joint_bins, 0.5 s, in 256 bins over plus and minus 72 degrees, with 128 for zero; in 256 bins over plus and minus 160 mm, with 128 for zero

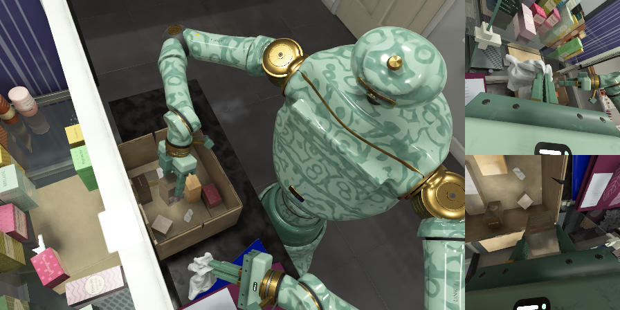R joints 65 66 -65 130 92 -87 91, 427 -235 313, 34 22 -91, 2 97 24, 49. L joints 72 46 -73 117 78 -37 56, 497 20 411, 40 -82 -41, -58 -58 57, 3. Torso joints 364. Base. Camera 633 102 1171, -40 -31 -86, -74 66 11

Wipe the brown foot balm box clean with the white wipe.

131 106 138 130 108 144 144 88 126 126 132 136 114 123 145 12 128 128 128 128
